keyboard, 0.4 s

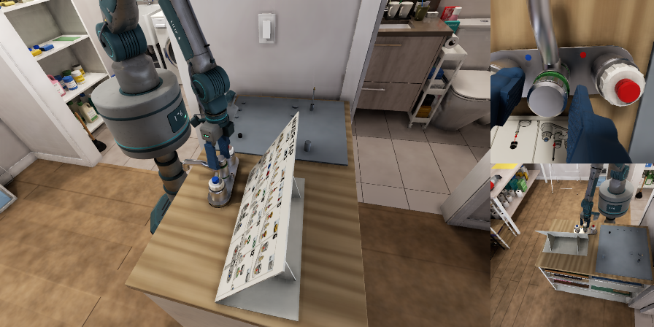R -111 517 569, 0 100 0, 47 0 88, 48. Base. Camera 615, -6 70 71, 100 8 0

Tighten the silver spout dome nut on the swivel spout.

> a6 w2 q16
